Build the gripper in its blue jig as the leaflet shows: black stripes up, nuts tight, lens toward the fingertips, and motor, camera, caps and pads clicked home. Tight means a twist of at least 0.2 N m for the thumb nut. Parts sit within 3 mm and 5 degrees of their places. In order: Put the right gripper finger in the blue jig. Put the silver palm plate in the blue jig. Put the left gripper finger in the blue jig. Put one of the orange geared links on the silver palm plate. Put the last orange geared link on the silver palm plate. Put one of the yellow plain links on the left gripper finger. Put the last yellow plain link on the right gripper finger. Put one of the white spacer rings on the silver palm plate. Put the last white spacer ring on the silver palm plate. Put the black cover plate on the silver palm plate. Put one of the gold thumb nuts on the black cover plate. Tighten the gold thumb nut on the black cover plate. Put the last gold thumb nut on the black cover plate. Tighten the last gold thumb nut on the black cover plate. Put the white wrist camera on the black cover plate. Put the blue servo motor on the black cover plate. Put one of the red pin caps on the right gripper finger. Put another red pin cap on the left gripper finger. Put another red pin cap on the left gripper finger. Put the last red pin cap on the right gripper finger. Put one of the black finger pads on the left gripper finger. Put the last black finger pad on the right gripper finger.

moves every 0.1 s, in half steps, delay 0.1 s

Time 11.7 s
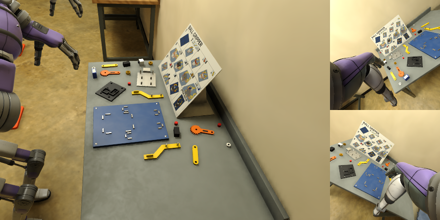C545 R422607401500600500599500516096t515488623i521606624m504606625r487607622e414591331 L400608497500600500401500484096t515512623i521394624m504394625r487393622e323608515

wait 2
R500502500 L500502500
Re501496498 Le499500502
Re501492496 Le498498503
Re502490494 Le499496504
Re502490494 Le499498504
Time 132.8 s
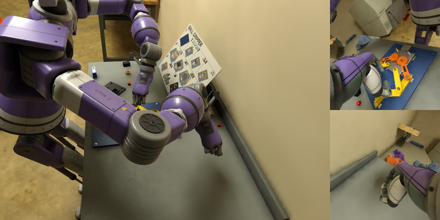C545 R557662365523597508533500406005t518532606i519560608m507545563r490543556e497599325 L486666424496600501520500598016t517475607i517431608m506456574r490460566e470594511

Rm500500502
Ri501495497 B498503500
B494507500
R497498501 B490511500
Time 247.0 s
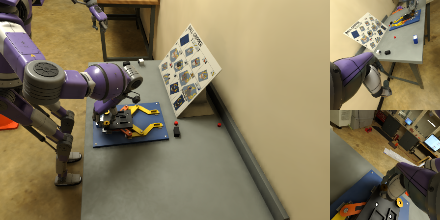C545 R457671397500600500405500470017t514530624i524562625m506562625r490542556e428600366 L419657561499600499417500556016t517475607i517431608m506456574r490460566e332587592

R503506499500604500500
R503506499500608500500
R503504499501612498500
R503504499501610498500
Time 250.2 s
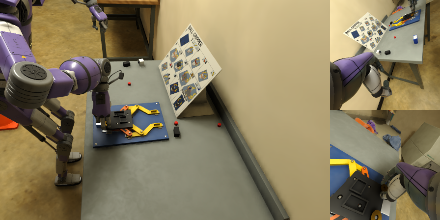C545 R457672397500600500513500401017t513529624i523561625m505561625r490543556e422598360 L419657561499600499417500556016t517475607i517431608m506456574r490460566e332588591

R502504501500502500500
hold
Rt505517495i499492498m500493497
R503506499t502506498i500497499m500497499
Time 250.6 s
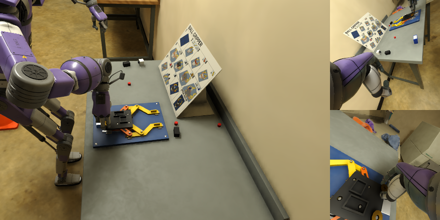C545 R457672397500600500512500401018t513529624i524561625m505562625r490543556e422598361 L419657561499600499417500555016t517475607i517431608m506456574r490460566e332588591

Rt500499500i500501500m500501500
Rt500499500m500501500
R502502501t500499500i499502500m500502500
R500498500500494500500t500498500i500503500m500502500
R500496500500486500500t500497500i500504500m500503500
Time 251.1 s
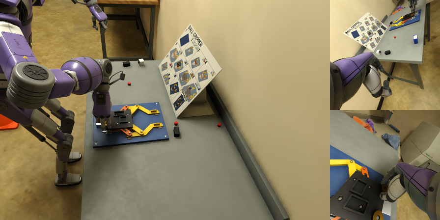C545 R457672397500600500512500401022t513527624i523563625m505564625r490543556e422598361 L419657560499600499417500556016t517475607i517431608m506456574r490460566e332588591

R500496500500466500500m500503500
R502498501500442500500t501499500i500502500m500503500r500499502
R500498500500418500500t502500500i500502500r500498506
R500500500500396500500m501502500r500497507
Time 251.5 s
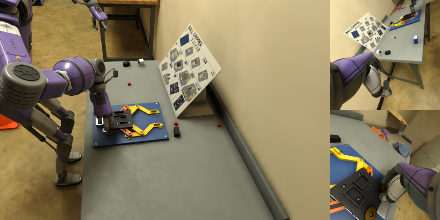C545 R458672397500600500553500415028t513524624i524567625m505568625r490542558e414596355 L419657561499600499417500556016t517475607i517431608m506456574r490460566e332588591

R498500499501386498500i500502500r500498506
R497500501501384498500r500499504
R497500501500386500500
R498500499502386501500r500500502
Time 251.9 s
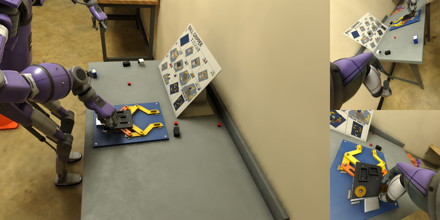C545 R457672397499600499597500474030t515524624i524569625m506569625r490540564e399590348 L419657560499600499417500555016t517475607i517431608m506456574r490460566e332588591

R498498499503410499500
R501498498504438498500
R501498498503448499500
R501500498502452501500
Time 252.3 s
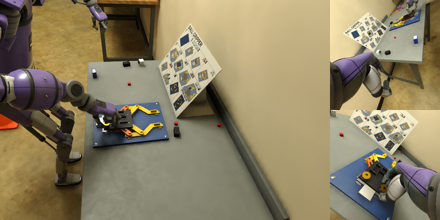C545 R457672397499600500592501540030t515524624i524569625m506569625r490540566e388583346 L419657561499600499417500555016t517475607i517431608m506456574r490460566e332588591

R501500498500452500500e504496501
R501500498501454498500
R501500498501456498500
R500502500500456500500
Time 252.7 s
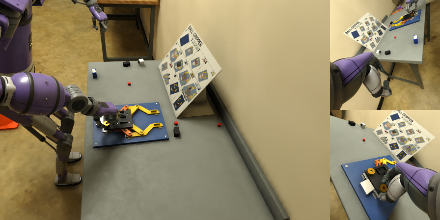C545 R457672396500600500575500566030t515524624i524569625m506569625r490540566e389582346 L419657560499600499417500556016t517475607i517431608m506456574r490460566e332587592

R499500502500456500500
R499498502500452500500
R499500502500432500500
R499500502500414500500
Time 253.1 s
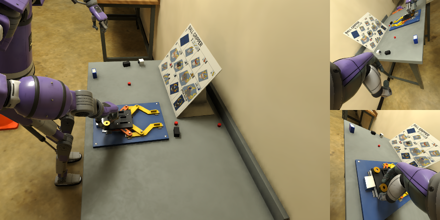C545 R457672396500600500547500588030t515524624i524569625m506569625r490540566e392584346 L419657560499600499417500556016t517475607i517431608m506456574r490460566e332587592

R502500501500400500500
R501502498500390500500
R501502498499388502500
R500500500497384501500e581536540
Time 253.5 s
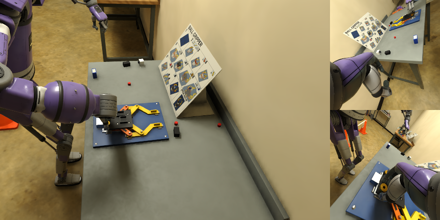C545 R457672397501600501461499592030t515524624i524569625m506569625r490540566e408594352 L419657560499600499417500555016t517475607i517431608m506456574r490460566e332587592

R500500500497386501500
R500500500497384501500
R500502500497384501500
R500500500496386499500e549506535
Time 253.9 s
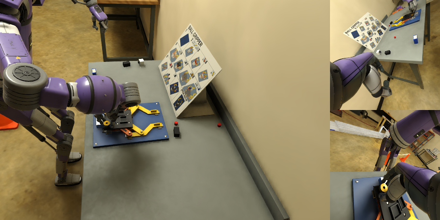C545 R457671397500600502408500540030t515524624i524569625m506569625r490540566e419598359 L419657561499600499417500555016t517475607i517431608m506456574r490460566e332587592

R500500500496390499500
R501500498496400499500
R501502498498422499500
R503504499498446499500
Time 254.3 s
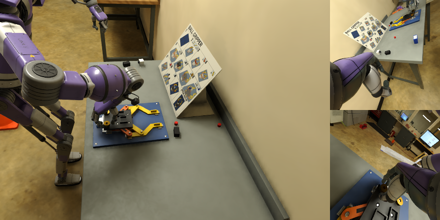C545 R457671397500600501407500464030t515524624i524569625m506569625r490540566e427600365 L419657561499600499417500556016t517475607i517431608m506456574r490460566e332588591

R501504498498472499500
hold
R500500500498498499500
hold
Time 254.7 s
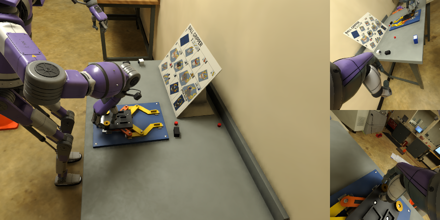C545 R457672397500600500415501447030t515524624i524569625m506569625r490540566e428600366 L419657560499600499417500555016t517475607i517431608m506456574r490460566e332588591

Rt500499500i500501500
Rt500504500i500496500m500495500
Ri500496500
Rm500495500
Rt500503500i500496500m500501500
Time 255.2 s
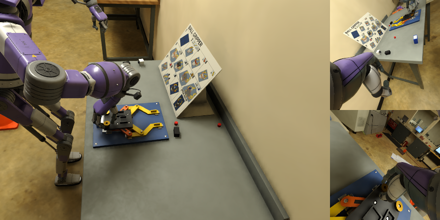C545 R457672397501600500415501447024t515527624i524566625m506566625r490540566e428600366 L419657560499600499417500556016t517475607i517431608m506456574r490460566e332588591

Rt500503501m500501500
Ri500499500
R500500500500510500500t501503499m500497499
R500502500500526500500t501509497i499496499m500493498r500501498
R500502500500548500500t502515495i499492498m499491497r500500497
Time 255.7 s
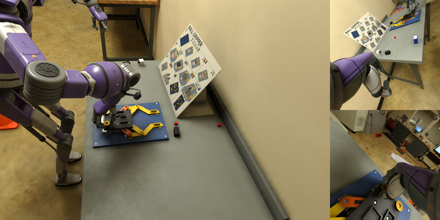C545 R457672397501600500412501452021t515529625i524565625m506566625r490540566e428600366 L419657561499600499417500556016t517475607i517431608m506456574r490460566e332588591

R500500500502570501500t501512496i499493498m499493498
R500500500502586501500t501512497i499492498m500493498r500500497e483494486
R500500500500598500500t501513496m500493498r500500497
R500500500500604500500t501515495i498491497m500492497
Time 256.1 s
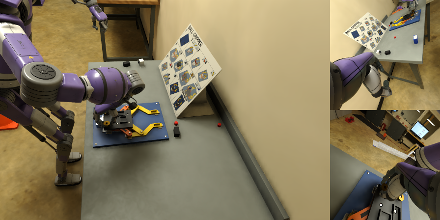C545 R457672397500600500400500497019t515531624i524564625m506564625r490540563e426600364 L419657560499600499417500555016t517475607i517431608m506456574r490460566e332587591

R500502500500606500500t502517494i498491497m500491496r500500497
R500500500501606498500t502518494i498490497m500491496
R500500500501606498500r500501497
R500500500501608498500m499491497
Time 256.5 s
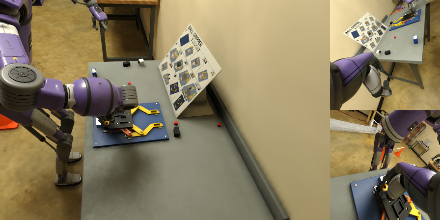C545 R457672397500600499436501577018t515531624i524563625m507564625r490540559e412596354 L419657560499600499417500556016t517475607i517431608m506456574r490460566e332587592

R500500500501606498500
R500500500501606498500r500501499
R500500500501606498500
R501500498501590498500
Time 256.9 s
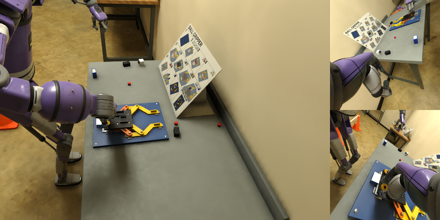C545 R457672397500600499514501599018t515531624i524563625m506563625r490542557e397587347 L419657560499600499417500556016t517475607i517431608m506456574r490460566e332587592

R501502498501566498500m500492497r499501499e463480490
R503502499500552500500
R503500499500550500500
R501500498500548500500t500517495i499491498m500493498
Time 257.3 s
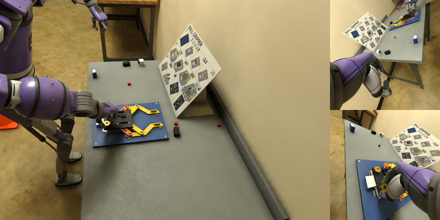C545 R457672396499600499560501580018t515531624i524563625m506563625r489543556e391583346 L419657561499600499417500556016t517475607i517431608m506456574r490460566e331588591

R500500500500546500500t500513496i499493498m500495498
R502500501500544500500
R503502499500542500500
R503500499500544500500
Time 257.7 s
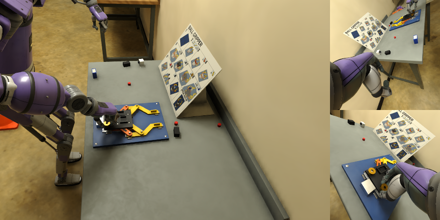C545 R457672397499600500581501558018t514530624i524563625m506563625r489543556e389581346 L419657561499600499417500556016t517475607i517431608m506456574r490460566e331588591

R501500498500550500500t501514496
R501502498500562500500t501513496i499494498
R503502499498574499500t501514496
R503500499498584499500t501516495i498492497m500494498
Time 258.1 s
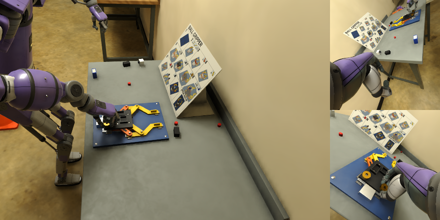C545 R457672397499600500599501516018t514530624i524563625m506563625r489543556e390585346 L419657561499600499417500555016t517475607i517431608m506456574r490460566e331588591

R503500499501596498500t502518494m500493497
R503502499500604500500t502519494i498491497m500492497e583542524
R503502499499608502500
R503502499499608502500
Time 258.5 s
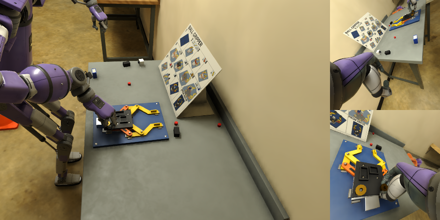C545 R457672397500600501589500454018t514530624i524562625m506563625r489543556e401591349 L419657560499600499417500556016t517475607i517431608m506456574r490460566e332588591

R501502498499606502500e589532550
R501502498497596501500
R502500501499572502500
R500500500499544502500
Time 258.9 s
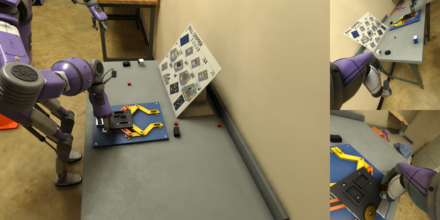C545 R457672397501600500525500403018t513530624i523562625m506563625r489543556e420598359 L419657561499600499417500556016t517475607i517431608m506456574r490460566e332587592

R500502500499518502500t505520494i499493498
R500502500501504503500
hold
hold
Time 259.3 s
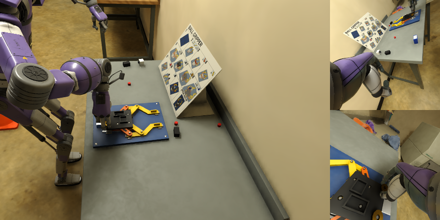C545 R457672397501600500512500401018t513530624i524562625m506563625r489543556e422599361 L419657561499600499417500556016t517475607i517431608m506456574r490460566e332587592

R501502498t502510498i499496499m500496499
Rt499500500i500499500m500499500
Rt500499500i500501500m500501500
Rt500499500i500502500m500502500
R500500500502494501500t500499500i500503500m500503500
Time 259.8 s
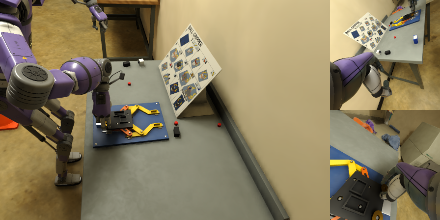C545 R457672397501600500512500401021t513527624i524563625m506564625r489543556e421599361 L419657561499600499417500555016t517475607i517431608m506456574r490460566e332587591

R498498499500486500500t501498500i500503500m500503500
R498498499500464500500i500503500m500503500
R499500502500438500500t501499499
R499500502500414500500r500499502
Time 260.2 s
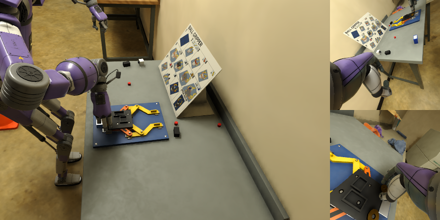C545 R457672397500600500539500408027t514525624i524567625m506568625r489543556e417597357 L419657561499600499417500556016t517475607i517431608m506456574r490460566e332587591

R498500499502396501500t501500500i500501500r500499505
R500500500502386501500i500501500
R499500502500384500500i500501500m500501500r501499505
R497500501501384498500r501499505
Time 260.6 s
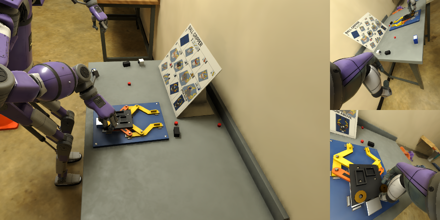C545 R457672397499600499594501466028t515525624i524568625m506568625r489542561e399589348 L419657560499600499417500556016t517475607i517431608m506456574r490460566e332587591

R497500498503390499500i500501500e423464482
R498498499503412499500r500499503
R503496499504438498500
R503498499503452499500
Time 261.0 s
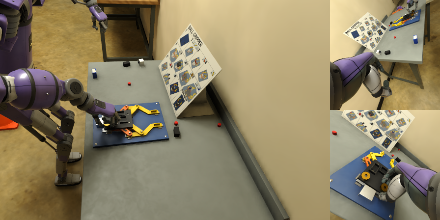C545 R456672397499600499596501528029t515525624i524569625m506569625r490540565e388584346 L419657560499600499417500556016t517475607i517431608m506456574r490460566e332588591

R502500501500454500500
R501500498500454500500
R501500498501454498500
R503500499501456498500
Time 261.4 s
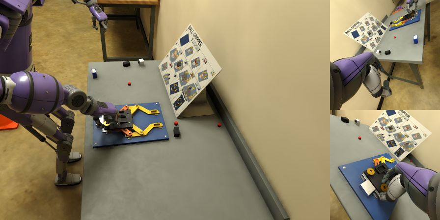C545 R457672396499600499581501559029t515525624i524569625m506569625r490540566e389582346 L419657561499600499417500555016t517475607i517431608m506456574r490460566e332588591

R502500501500458500500
R499500502500456500500
R500500500500452500500
R500500500500438500500
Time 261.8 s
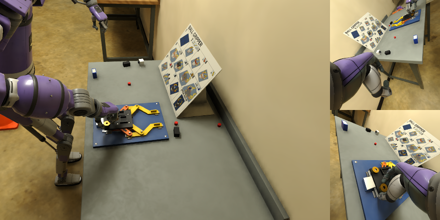C545 R457672396500600499553500585029t515525624i524569625m506569625r490540566e392583346 L419657561499600499417500556016t517475607i517431608m506456574r490460566e332588591

R502498501502416501500
R501500503502402501500
R499502502500392500500
R500500500498386499500e577544533
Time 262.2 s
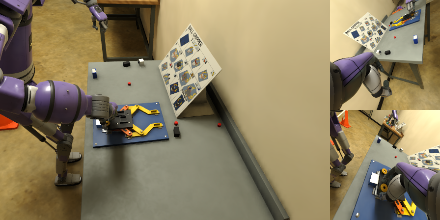C545 R457672397500600501485499599029t515525624i524569625m506569625r490540566e403592350 L419657560499600499417500556016t517475607i517431608m506456574r490460566e332588591

R502500501497384501500
R502502501497384501500e576532544
R501502498497384501500
R501500498497384501500
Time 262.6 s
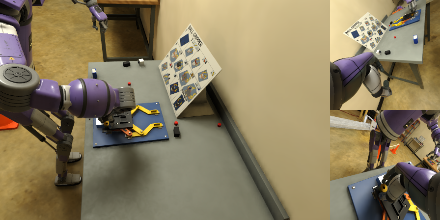C545 R457672397501600502420500560029t515525624i524569625m506569625r490540566e415598356 L419657560499600499417500556016t517475607i517431608m506456574r490460566e332587592

R501500498496386499500e549510538
R501500498496390499500
R501500498497400498500
R500502500498420499500
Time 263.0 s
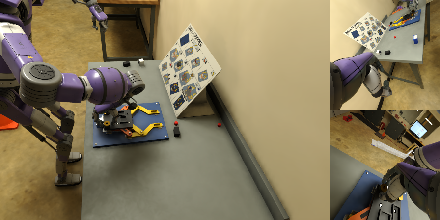C545 R457672397500600501402500481029t515525624i524569625m506569625r490540566e426600364 L419657561499600499417500556016t517475607i517431608m506456574r490460566e332587592

R500502500497444501500
R500502500497468501500
R502502501
hold
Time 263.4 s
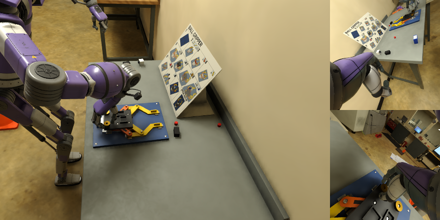C545 R457672397499600500415500447029t515525624i524569625m506569625r490540566e428601366 L419657560499600499417500556016t517475607i517431608m506456574r490460566e332587592

hold
hold
Rt500505500i500496500m500495500
hold
Ri500496500m500495500
